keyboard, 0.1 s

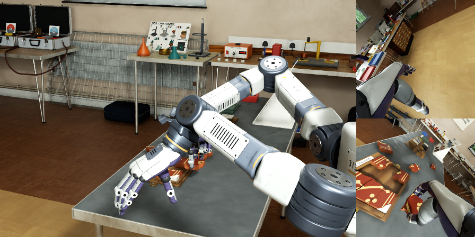R 69 608 1423, 1 100 -1, 35 1 94, 51, tips 15 14 124, 24 80 125, 6 79 125, -10 41 57, -22 42 52. L -60 469 872, 0 100 0, 96 0 27, 96, tips 15 12 123, 21 -106 124, 4 -106 125, -13 -107 122, -28 -104 102. Base. Camera 688, 0 30 95, 100 -2 0

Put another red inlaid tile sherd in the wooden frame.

R> a10 f1 w18 x15
